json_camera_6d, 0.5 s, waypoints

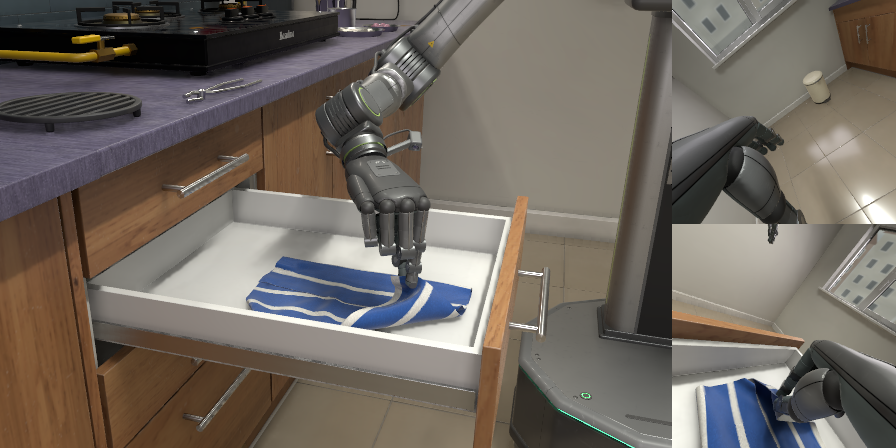R 94 65 878, 9 99 9, 34 5 -94, 0, tips 17 48 149, 19 64 150, 8 53 75, -12 51 67, -26 49 61. L 703 -59 407, 0 93 35, 31 -34 89, 114, tips 18 13 147, 25 -124 148, 5 -125 149, -15 -125 145, -33 -123 122. Camera 998, 1 -94 -35
{"right": {"position": [0.094, 0.065, 0.878], "rotation": [0.937, -0.117, 0.330, 0.338, 0.054, -0.939], "gripper": 0.000, "thumb": [0.017, 0.048, 0.149], "index": [0.019, 0.064, 0.150], "middle": [0.008, 0.053, 0.075], "ring": [-0.012, 0.051, 0.067], "little": [-0.026, 0.049, 0.061]}, "left": {"position": [0.703, -0.059, 0.407], "rotation": [-0.951, -0.113, 0.289, 0.311, -0.336, 0.889], "gripper": 0.114, "thumb": [0.018, 0.013, 0.147], "index": [0.025, -0.124, 0.148], "middle": [0.005, -0.125, 0.149], "ring": [-0.015, -0.125, 0.145], "little": [-0.033, -0.123, 0.122]}}

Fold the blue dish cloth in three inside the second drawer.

{"right": {"position": [0.104, 0.047, 0.941], "rotation": [0.992, -0.036, 0.122, 0.124, 0.056, -0.991], "gripper": 0.000, "thumb": [0.019, 0.063, 0.144], "index": [0.021, 0.050, 0.145], "middle": [0.008, 0.053, 0.075], "ring": [-0.012, 0.051, 0.067], "little": [-0.025, 0.049, 0.061]}, "left": {"position": [0.704, -0.058, 0.407], "rotation": [-0.951, -0.113, 0.289, 0.310, -0.336, 0.889], "gripper": 0.114, "thumb": [0.018, 0.013, 0.147], "index": [0.025, -0.124, 0.148], "middle": [0.005, -0.125, 0.149], "ring": [-0.015, -0.125, 0.145], "little": [-0.033, -0.123, 0.122]}}
